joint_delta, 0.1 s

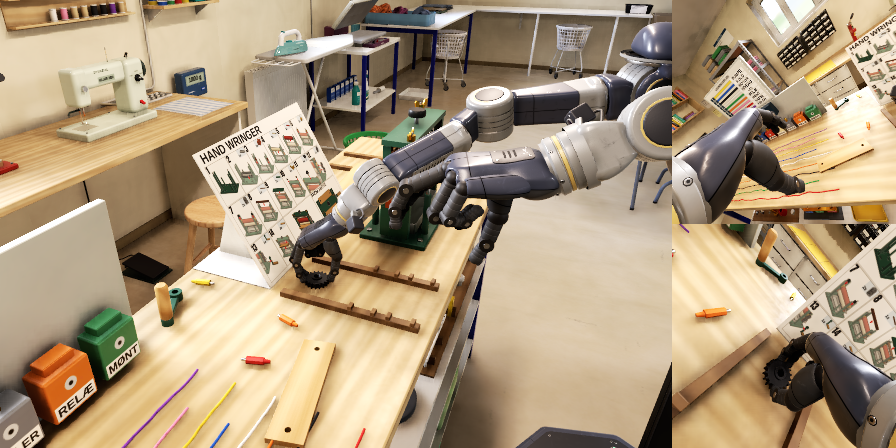R joints -7 78 -101 30 63 -48 52, 703 21 16, 0 -1 -100, 100 2 0, 38, tips 15 20 124, 24 74 126, 6 73 125, -10 40 63, -21 39 57. L joints 88 80 -60 115 69 -64 24, 490 363 316, 42 0 -91, -91 0 -42, 86, tips 15 4 124, 24 -97 125, 6 -98 126, -10 -40 66, -21 -39 59. Torso joints 604. Base. Camera 524 888 600, 14 -87 -47, -99 -16 0

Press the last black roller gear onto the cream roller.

R500500500500500500500484t504537487i497479494m499481493r500500497l501500499 L500500500500500500500499t500501500i500500500m500499500r500500500l500500500 B500500500
